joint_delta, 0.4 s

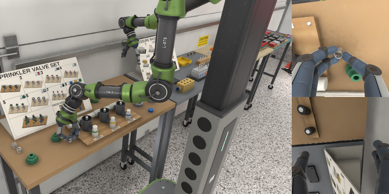R joints 0 49 27 0 -116 0, 643 -224 171, 0 0 -100, 100 0 0, 126, tips 0 -75 146, 12 74 147, -12 74 147. L joints 31 -10 90 -32 -58 -119, 357 435 34, -1 -5 -100, 18 98 -5, 6, tips 0 11 145, 12 -15 147, -12 -9 146. Torso joints 840. Camera -433 893 792, 55 -67 -50, -73 -67 11

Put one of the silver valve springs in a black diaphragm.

R500500499500500500500 L464476625515395475494t500495498i500506498m500502499
